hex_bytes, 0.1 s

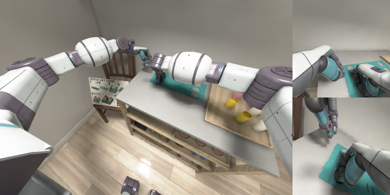R 109 536 602, 0 100 0, 49 0 87, 0, tips 24 43 133, 27 70 135, 8 54 92. L 30 439 682, 57 75 -32, -48 -1 -88, 0, tips 22 -45 154, 24 -71 155, 8 -55 93. Base. Head 22 52. Camera 1376, 0 79 62, 100 0 0

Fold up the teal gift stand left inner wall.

83D7FE7CB800800800FFF800800800800800800800800800776809823804840807FFF800800800800800800800800800800800800800800
